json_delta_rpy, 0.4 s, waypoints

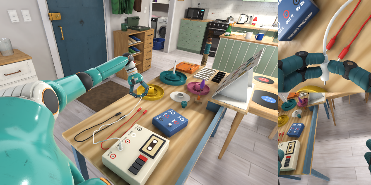R 432 -138 433, 51 62 -59, 64 -74 -22, 126, tips 0 -75 146, 12 74 147, -12 74 147. L 412 634 101, 31 -35 -88, -87 27 -41, 5, tips 0 13 129, 12 -8 130, -12 -10 130. Base. Camera 180 -108 607, 24 82 -52, 97 -25 4

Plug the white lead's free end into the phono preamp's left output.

{"right": {"position": {"x": -0.5, "y": -0.7, "z": 0.7}, "rotation": {"roll": 0.0, "pitch": -0.3, "yaw": 0.0}}, "left": {"position": {"x": 38.1, "y": -34.2, "z": 14.7}, "rotation": {"roll": -19.1, "pitch": -3.3, "yaw": 14.8}, "grip": 0.00, "thumb": {"thumb_x": 0.0, "thumb_y": -14.6, "thumb_z": -9.6}, "index": {"index_x": 0.0, "index_y": 11.9, "index_z": -7.4}, "middle": {"middle_x": 0.0, "middle_y": 13.0, "middle_z": -7.5}}, "base": {"forward": -0.1, "left": -0.1, "turn_left": 0.0}}
